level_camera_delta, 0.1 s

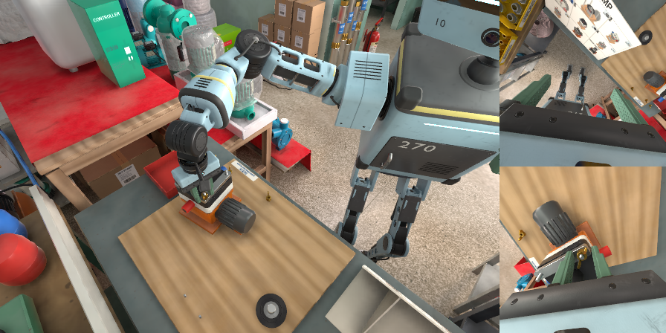R -149 586 432, 1 100 0, -79 1 -62, 32. L 414 293 242, 0 100 0, -96 0 28, 110. Base. Camera 772, -3 74 67, 100 3 0

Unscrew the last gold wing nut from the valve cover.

R501490487500501500516 L500500500 B500500500
